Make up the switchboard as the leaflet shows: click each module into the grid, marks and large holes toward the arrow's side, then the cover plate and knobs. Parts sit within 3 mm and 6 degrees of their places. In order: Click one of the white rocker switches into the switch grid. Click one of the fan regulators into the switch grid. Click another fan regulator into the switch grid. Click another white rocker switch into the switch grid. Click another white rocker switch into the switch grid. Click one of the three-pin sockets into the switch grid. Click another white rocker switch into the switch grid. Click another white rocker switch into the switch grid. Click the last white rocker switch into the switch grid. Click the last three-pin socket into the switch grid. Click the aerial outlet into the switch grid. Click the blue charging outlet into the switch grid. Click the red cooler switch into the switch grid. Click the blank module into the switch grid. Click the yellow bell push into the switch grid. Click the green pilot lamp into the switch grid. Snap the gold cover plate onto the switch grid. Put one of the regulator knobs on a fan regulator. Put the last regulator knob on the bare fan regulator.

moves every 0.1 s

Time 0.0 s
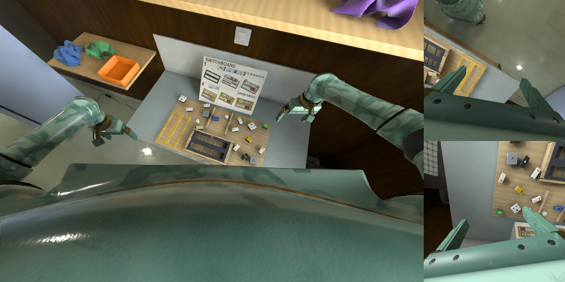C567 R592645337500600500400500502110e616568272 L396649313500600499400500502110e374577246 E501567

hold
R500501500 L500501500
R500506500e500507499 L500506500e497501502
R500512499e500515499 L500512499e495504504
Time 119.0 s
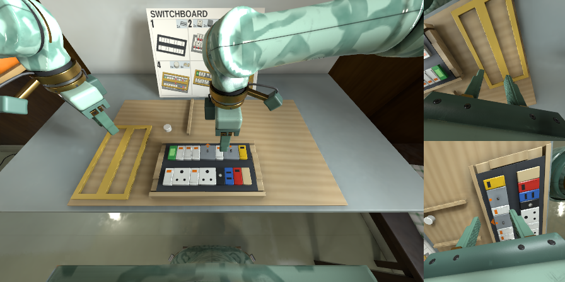C555 R508577304499600501500501400060e580512294 L429572307500600501414499550042e372518261 E500554

R556491505 L491503484499464500500
R557491506 L492504486499469499500
R557492506 L494505489500478500500
R555492505 L496505493500486500500
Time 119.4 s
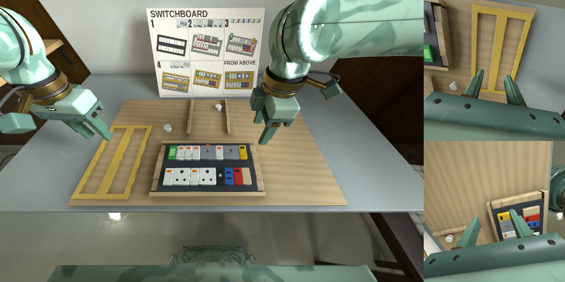C555 R533573306499600501500501400060e602513284 L426574301500600501400500506042e369519255 E500554

R549494505 L499503496499493500500
R540495504
R530496503
R520498502
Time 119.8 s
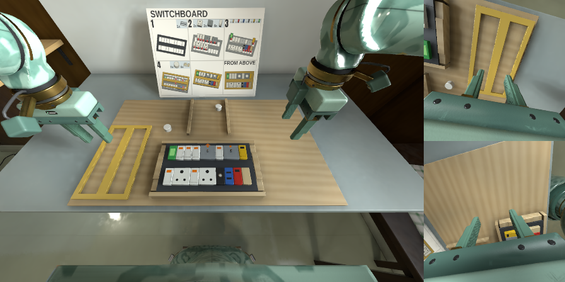C555 R550571308499600500500500400060e615516274 L425575300500600500400500500042e369519255 E500554

R510499501
hold
hold
hold
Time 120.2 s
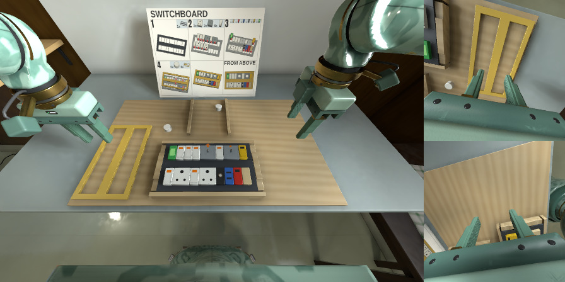C555 R553570309500600500500500400060e616516273 L425575300500600500400500500042e369519255 E500554

L500504499
L500509499
L500516499
L500523499
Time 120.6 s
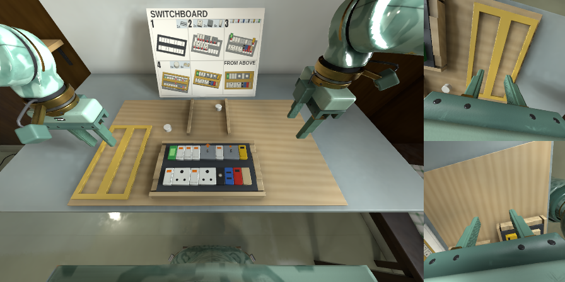C555 R553570309500600500500500400060e616516273 L425580300500600499400500500042e368521255 E500554

L500528498
L499529499
L500525499
L500521500
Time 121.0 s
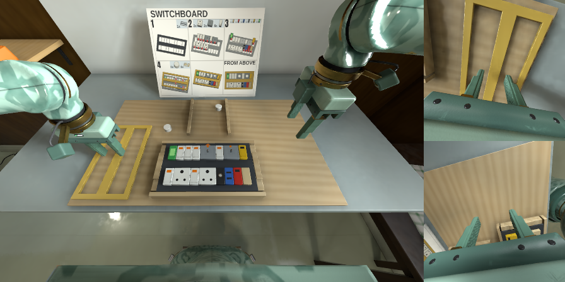C555 R553570309500600500500500400060e616516273 L425593299500600499400500500042e368526256 E500554

L500516500
L500511499
L500506499
L500503500501500500473
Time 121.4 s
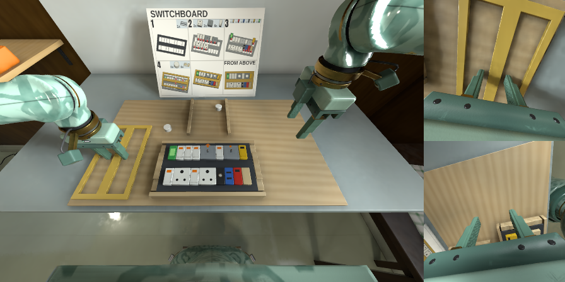C555 R553570309500600500500500400060e616516273 L425597299500600500400500500042e368528257 E500554

hold
L500500499500500500500
hold
L500498499
L503492499500502500500
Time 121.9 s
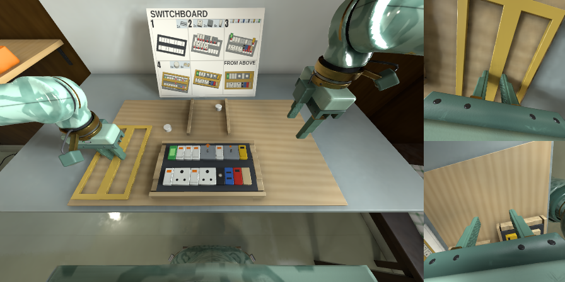C555 R553571309500600500500500400060e616516273 L425597299500600500400500500024e368528257 E500554

L508485499500505500500
L519481497500512500500e510485513
L532478495500520500500
L544479493500528500500
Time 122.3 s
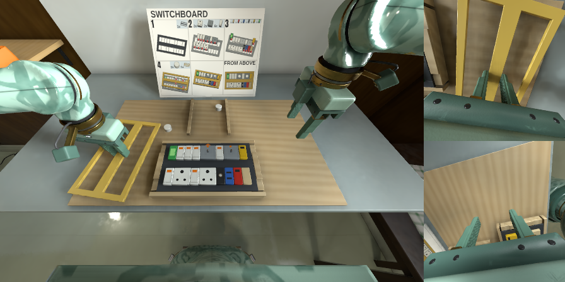C555 R553571309500600500500500400060e616516273 L434590298500600500402500519024e372523263 E500554

L551483493500533500500
L553486492500535500500
L555488491500535499500
L556491491500535499500
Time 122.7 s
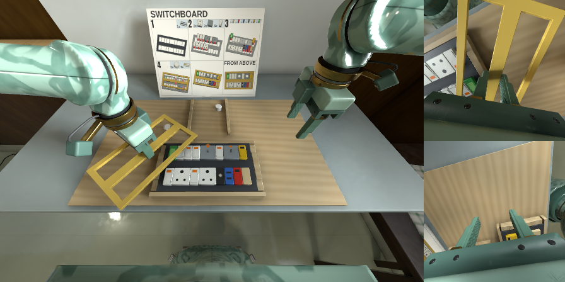C555 R553571309500600500500500400060e616516273 L457583295499600500424499565024e387516279 E500554

L556493492500536499500
L555494493500536499500
L554495492500534499500
L549497493500531499500
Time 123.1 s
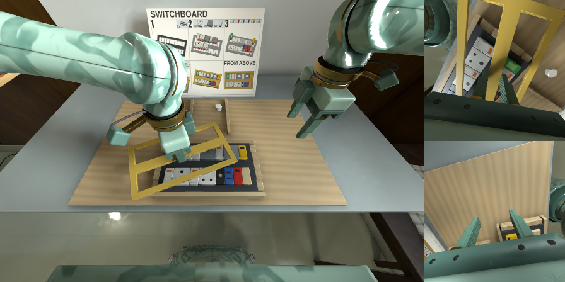C555 R553571309500600500500500400060e616516273 L481581292499600500468500595024e409515292 E500554

L541499494500526499500
L530501496500519499500
L518502498500512499500
L509501499
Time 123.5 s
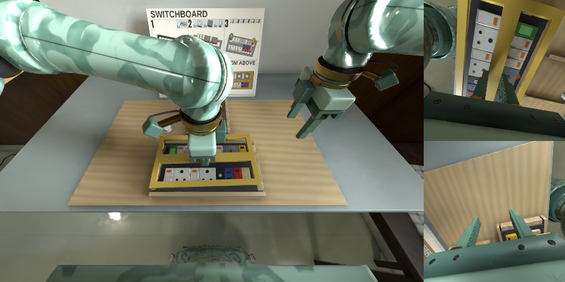C555 R553571309500600500500500400060e616516273 L494581290500600500498500600024e422518297 E500554

L503500499500501500500
hold
hold
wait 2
L499500500
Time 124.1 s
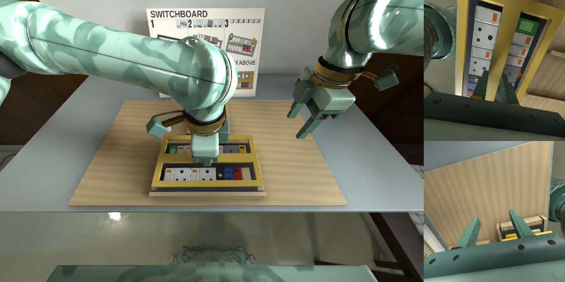C555 R553571309500600500500500400060e616516273 L495581290500600500499500600024e423518297 E500554

L499501500500500499500
L499504500
L499506500
L499507500
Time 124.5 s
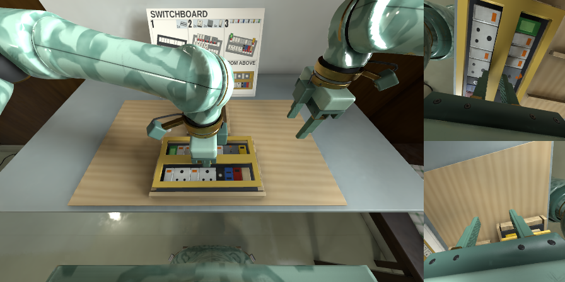C555 R553571309500600500500500400060e616516273 L495584290501600500499500600024e423520298 E500554

L500507499
L500508499
L500508499
L500506499
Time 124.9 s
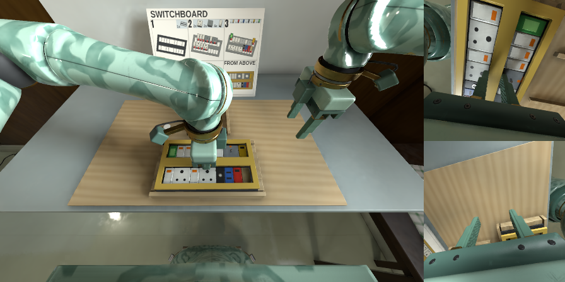C555 R553571309500600500500500400060e616516273 L494587290501600499499501600024e423522298 E500554

L500505500
L500504500
L500502499
L500502499
L500502499500500500514
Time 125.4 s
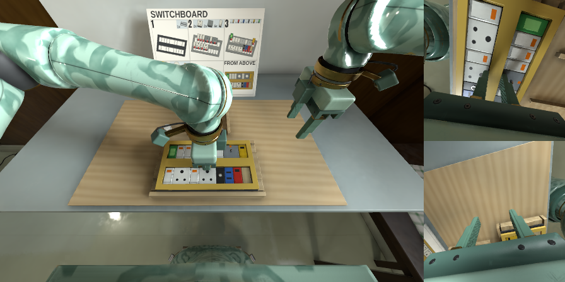C555 R553571309500600500500500400060e616517273 L495589291501600500499500600024e423523298 E500554

L500502499500500500510
hold
hold
hold
L500499499
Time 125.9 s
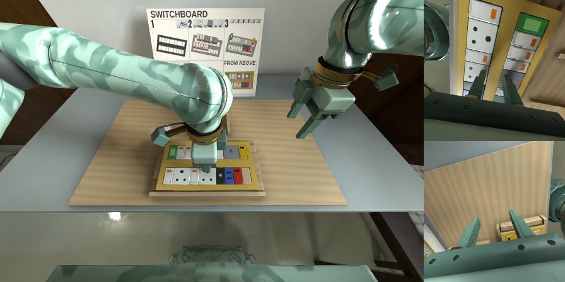C555 R553571309500600500500500400060e616517273 L495588290500600500499500600034e423523298 E500554

L500496499
R500499499 L501495499
L501496499
L501497500
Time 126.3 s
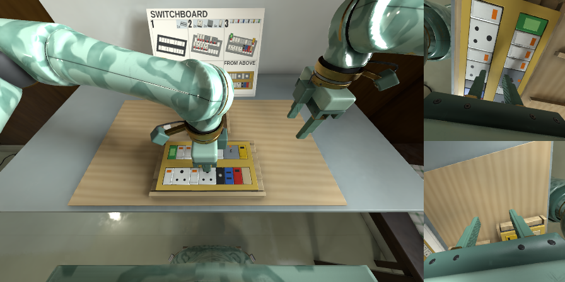C555 R553571309500600500500500400060e616516273 L495587290500600500499500600034e423522298 E500554

hold
hold
L500500499500500501466
hold
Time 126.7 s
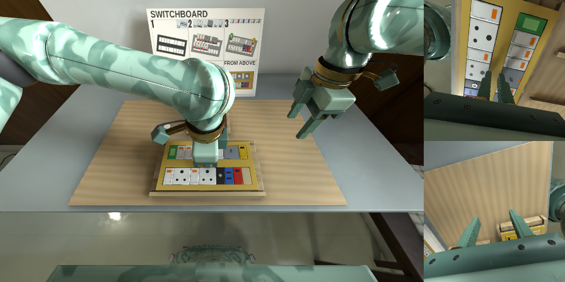C555 R553571309500600500500500400060e616516273 L495587290500600500499500600000e424522298 E500554

hold
hold
hold
L499501500
L499504500
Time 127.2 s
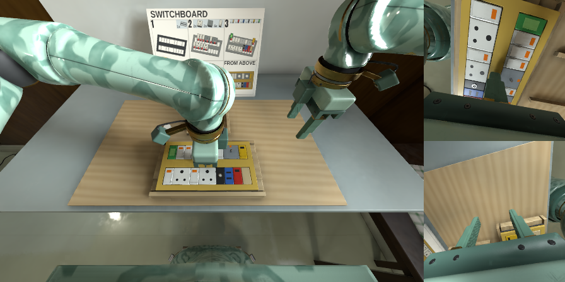C555 R553571309500600500500500400060e616516273 L495587290500600500499500600000e424522298 E500554

L500506499
L500506499
L500505499
L500505500
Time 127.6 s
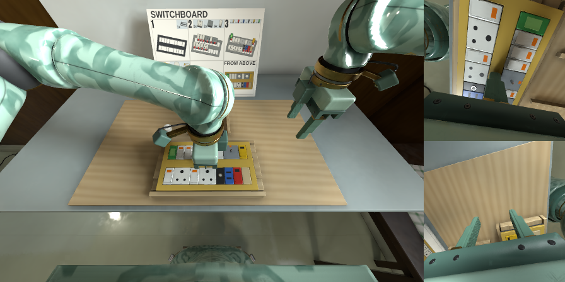C555 R553571309500600500500500400060e616517273 L495589291500600500499500600000e424523299 E500554

L500507500500500500500
L500508500
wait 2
L500503499e500505501
R499500501500500500482 L499498500e499502500
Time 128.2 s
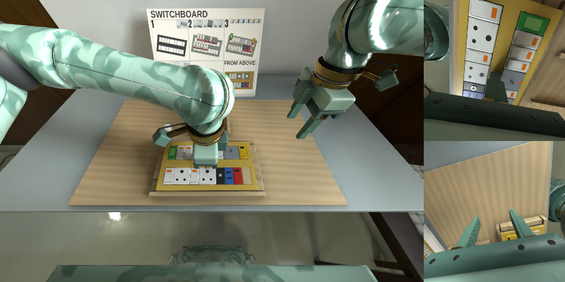C555 R553571309500600500500500400060e616516273 L495589290500600500499500600000e424523299 E500554

R494501506500501500500 L495493501
R487501512500502500500 L488488502
R477504522500504500500 L477486506
R469507531500505500500 L466485510500500500540
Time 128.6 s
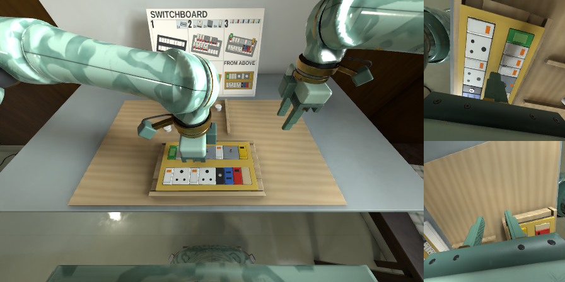C555 R545572316500600500496500400042e610516279 L487584293500600500499500600000e417521297 E500554

R463508537500506500500 L457484513500500500540
R459509541501506500500 L450484514500500500540
R457510543501506500500 L447485515500500500526
R457510543501507500500 L447487516
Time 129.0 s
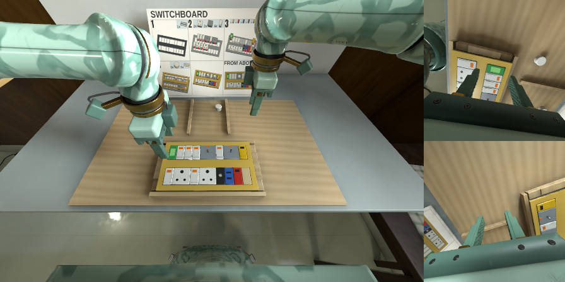C555 R528577334500600498487499401042e590518292 L466578299501600500499500600059e397520287 E500554

R458511543502507500500 L447487516
R459511542502506501500 L448488515
R462511538502506501500 L453489513
R468511533502505500500 L461491511
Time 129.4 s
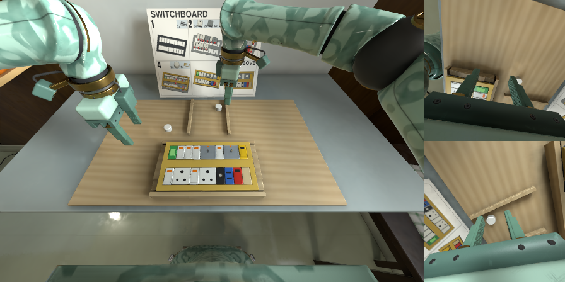C555 R511582351500600499477499403042e565524300 L445573305501600500499500600059e381522274 E500554

R477510524502504500500 L472494508
R486508514 L482496505
R494504507 L491497502
hold
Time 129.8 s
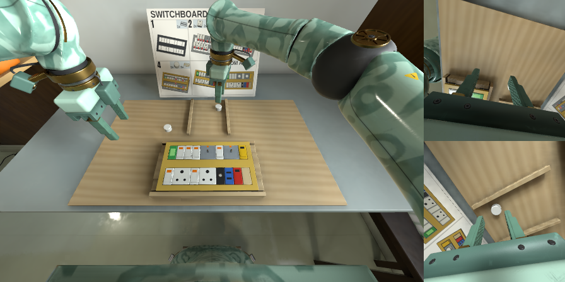C555 R505585357500600499475499403042e551528301 L438571307501600500499500600059e376523269 E500554

L500500500
hold
hold
hold
R500502498
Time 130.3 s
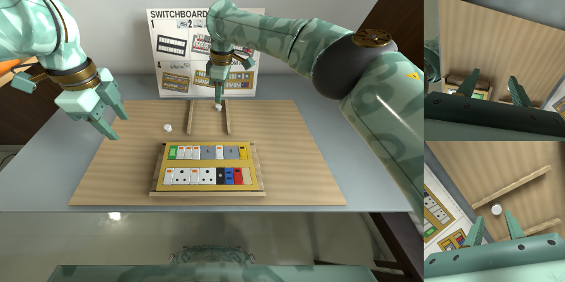C555 R505585357500600500475500403042e551528301 L438572307500600500499500600059e376523269 E500554

R499505498
R499510498
R499513497
R499515498
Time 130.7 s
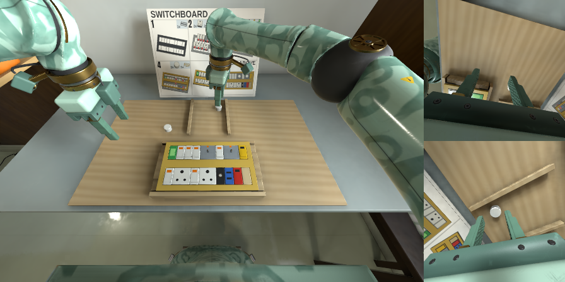C555 R505589356500600500475500403042e552530301 L438572307500600500499500600059e376523269 E500554

R499516498
R500513499
R500510499
R500506499
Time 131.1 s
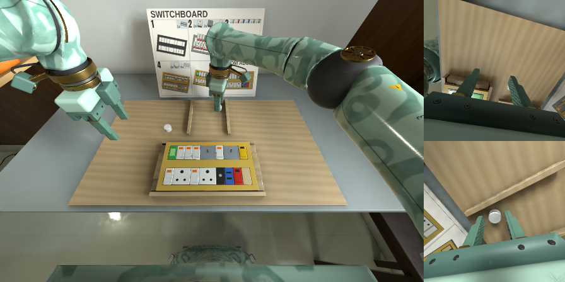C555 R505595356500600500475500403042e552534301 L438572307500600500499500600059e376523269 E500554

R500504499
hold
hold
R500499500500501500474
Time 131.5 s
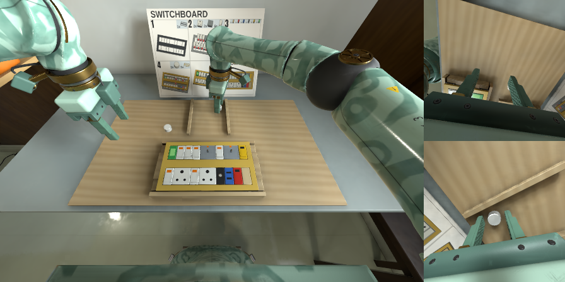C555 R505596356500600500475500403042e552535301 L438572307500600500499500600059e376523269 E500554

hold
hold
hold
R501498499 L501499500500500500483
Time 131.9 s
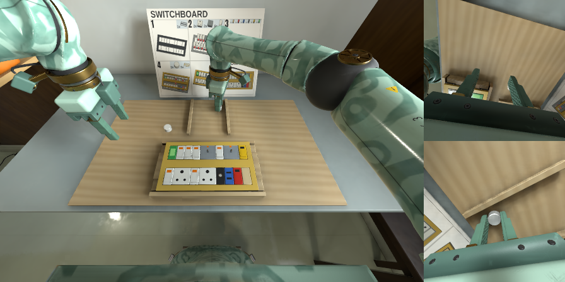C555 R505596356500600500474500403025e551535301 L438572307500600500499500600059e376523269 E500554

R501494495 L505501504
R501489489e513487501 L510504509
R503485479 L517508516
R505484467 L523511522
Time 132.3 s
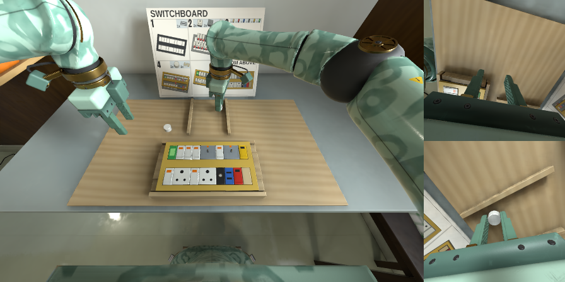C555 R505592351500600501474501403025e558529301 L442573311500600500499500600042e380523274 E500554

R507483456 L528514527
R507484449 L530517529
R507486446 L528518527
R507487445 L524516523
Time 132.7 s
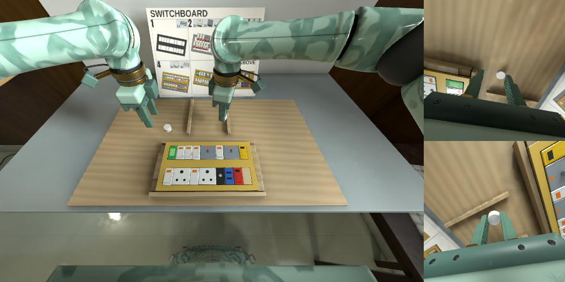C555 R508585330500600502474501403025e572520298 L454580323500600499499501600042e392526285 E500554

R507488445 L516513515
R506489446 L509510508
R506492453 L504505503
R505495460 L501501501501500500500
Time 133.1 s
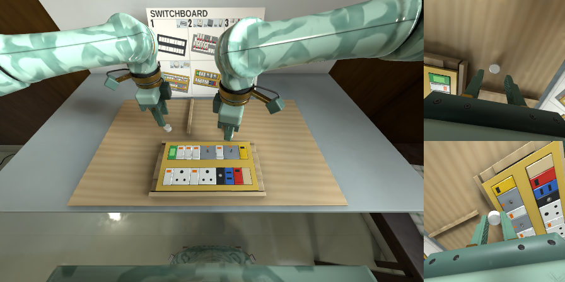C555 R511581308500600501474501403025e581512294 L459585328500600500499500600042e398529289 E500554

R504498471
R502499481
R501500491
R500500497
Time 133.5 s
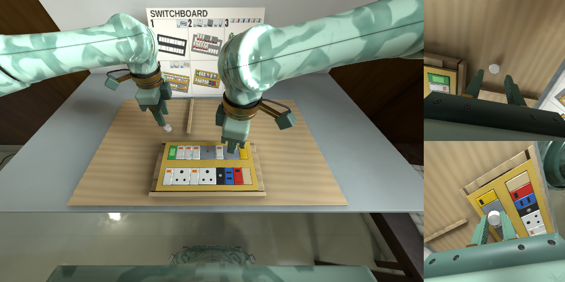C555 R512580299500600500474500403025e582510293 L459585328500600500499500600042e398529289 E500554

R500500499
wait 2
R500500500
R500502500
R500503500
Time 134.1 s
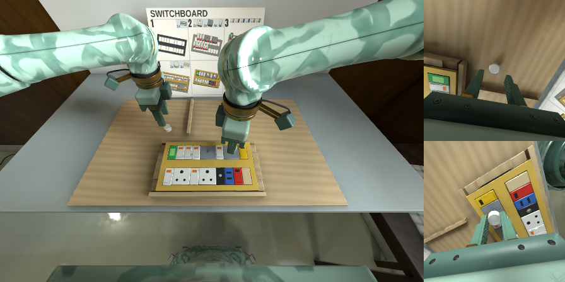C555 R512581299500600500474500403025e582511293 L459585328500600500499500600042e397529289 E500554

R500504500
R500504500
R500504500
R500504499
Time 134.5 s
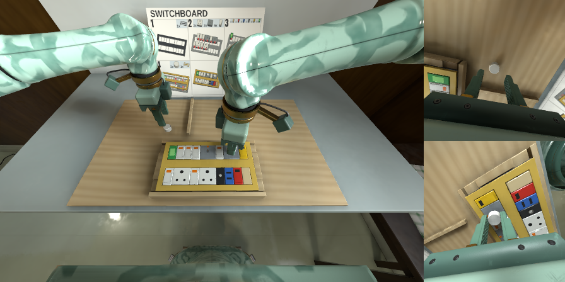C555 R512583299500600500474500403025e582512294 L459585328500600500499500600042e397529289 E500554

R500504499
R500504499
R500504499
hold
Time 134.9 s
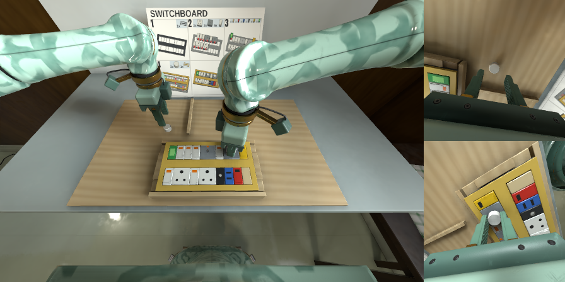C555 R512585299500600500474500403025e582513294 L459585328500600500499500600042e397529289 E500554

hold
hold
R500502500
R500504500
R500504499
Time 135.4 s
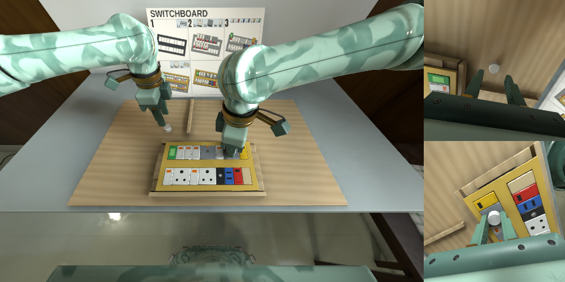C555 R512586299500600500474500403025e582514294 L459585328500600500499500600042e397529289 E500554

R500504499
hold
R500505499 L500500500
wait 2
R499502499 L500502500
